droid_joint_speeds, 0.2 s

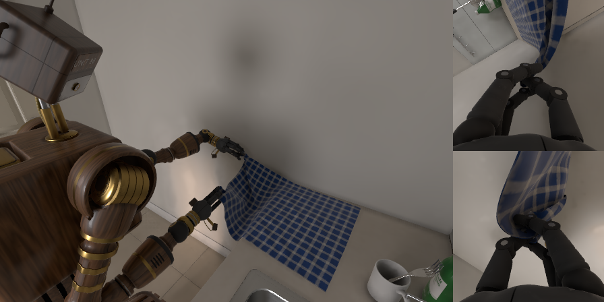R joints -38 0 134 -124 -7 -22, 447 -261 987, 98 -10 18, 20 55 -81, 0, tips 0 11 138, 23 -14 139, 0 20 152, -23 -13 139. L joints 55 -19 43 -121 73 74, 725 -187 1031, 12 -95 -27, 48 30 -82, 0, tips 0 -2 141, 23 13 140, 0 -14 150, -23 12 140. Torso joints 730. Camera -137 -731 1569, 72 53 -45, 59 -81 -2

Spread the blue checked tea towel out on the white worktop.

[0.00, -0.01, 0.00, 0.00, 0.01, -0.01, 1.00, 0.000, 0.000, 0.000, 0.000, 0.000, 0.000, 0.000, 0.000, 0.000, 0.000, 0.000, 0.000, -0.01, 0.03, -0.24, 0.09, -0.11, -0.24, 1.00, 0.000, 0.000, 0.000, 0.000, 0.000, 0.000, 0.000, 0.000, 0.000, 0.000, 0.000, 0.000, 0.092]
